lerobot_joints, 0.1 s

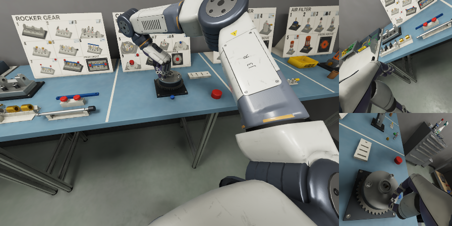R joints 119 19 -132 59 118 -115 159, 591 -282 84, 1 1 -100, -71 -70 -1, 2, tips 16 35 124, 17 58 125, 7 45 63, -10 43 56, -22 42 51. L joints 89 92 -50 123 92 -91 32, 400 400 164, 0 0 -100, -100 0 0, 96, tips 15 12 123, 21 -106 124, 4 -106 125, -13 -107 122, -28 -104 102. Torso joints 492. Base. Head -31 46. Camera 119 -40 385, 60 -35 -72, -51 -86 0
{"right_j1.pos": 119.1, "right_j2.pos": 19.5, "right_j3.pos": -132.0, "right_j4.pos": 59.2, "right_j5.pos": 117.6, "right_j6.pos": -115.2, "right_j7.pos": 159.5, "right_grip.pos": 2, "right_thumb_x.pos": 15.7, "right_thumb_y.pos": 34.9, "right_thumb_z.pos": 123.9, "right_index_x.pos": 16.7, "right_index_y.pos": 58.2, "right_index_z.pos": 125.4, "right_middle_x.pos": 6.6, "right_middle_y.pos": 44.9, "right_middle_z.pos": 62.6, "right_ring_x.pos": -10.2, "right_ring_y.pos": 42.8, "right_ring_z.pos": 56.1, "right_little_x.pos": -21.8, "right_little_y.pos": 41.6, "right_little_z.pos": 51.2, "left_j1.pos": 88.8, "left_j2.pos": 92.3, "left_j3.pos": -50.1, "left_j4.pos": 123.3, "left_j5.pos": 92.2, "left_j6.pos": -90.7, "left_j7.pos": 31.6, "left_grip.pos": 100, "left_thumb_x.pos": 15.1, "left_thumb_y.pos": 12.0, "left_thumb_z.pos": 123.1, "left_index_x.pos": 21.1, "left_index_y.pos": -105.7, "left_index_z.pos": 124.2, "left_middle_x.pos": 4.0, "left_middle_y.pos": -106.2, "left_middle_z.pos": 125.3, "left_ring_x.pos": -12.5, "left_ring_y.pos": -106.9, "left_ring_z.pos": 121.5, "left_little_x.pos": -28.1, "left_little_y.pos": -104.4, "left_little_z.pos": 102.2, "t1.pos": 492.3, "forward.pos": 0.0, "left.pos": 0.0, "turn_left.pos": 0.0, "pan.pos": -30.5, "tilt.pos": 45.9}

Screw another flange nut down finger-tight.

{"right_j1.pos": 119.1, "right_j2.pos": 19.4, "right_j3.pos": -132.0, "right_j4.pos": 59.0, "right_j5.pos": 117.5, "right_j6.pos": -115.4, "right_j7.pos": 159.2, "right_grip.pos": 0, "right_thumb_x.pos": 18.6, "right_thumb_y.pos": 45.9, "right_thumb_z.pos": 120.2, "right_index_x.pos": 17.6, "right_index_y.pos": 47.6, "right_index_z.pos": 121.3, "right_middle_x.pos": 6.6, "right_middle_y.pos": 44.9, "right_middle_z.pos": 62.6, "right_ring_x.pos": -10.6, "right_ring_y.pos": 42.4, "right_ring_z.pos": 55.6, "right_little_x.pos": -21.1, "right_little_y.pos": 40.8, "right_little_z.pos": 51.9, "left_j1.pos": 88.8, "left_j2.pos": 92.3, "left_j3.pos": -50.1, "left_j4.pos": 123.3, "left_j5.pos": 92.2, "left_j6.pos": -90.7, "left_j7.pos": 31.6, "left_grip.pos": 100, "left_thumb_x.pos": 15.1, "left_thumb_y.pos": 12.0, "left_thumb_z.pos": 123.1, "left_index_x.pos": 21.1, "left_index_y.pos": -105.7, "left_index_z.pos": 124.2, "left_middle_x.pos": 4.0, "left_middle_y.pos": -106.2, "left_middle_z.pos": 125.3, "left_ring_x.pos": -12.5, "left_ring_y.pos": -106.9, "left_ring_z.pos": 121.5, "left_little_x.pos": -28.1, "left_little_y.pos": -104.4, "left_little_z.pos": 102.2, "t1.pos": 492.3, "forward.pos": 0.0, "left.pos": 0.0, "turn_left.pos": 0.0, "pan.pos": -30.5, "tilt.pos": 45.9}
